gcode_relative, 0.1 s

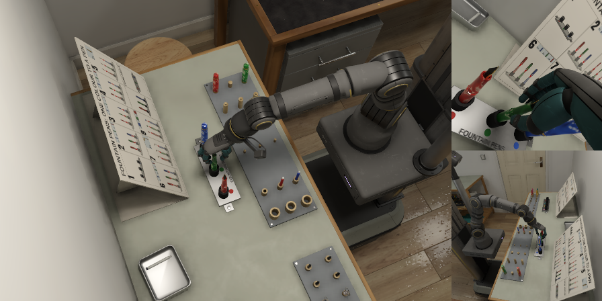R 559 -19 962, -2 0 -100, 98 -21 -2, 21, tips 13 22 104, 17 56 105, 3 57 105. Base. Camera 776 476 2148, -19 -39 -90, -92 38 3

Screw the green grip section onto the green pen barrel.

G91 G1 X-0.9 Y-0.1 Z0.3 A-0.1 B-0.1 C9.7 S21.3
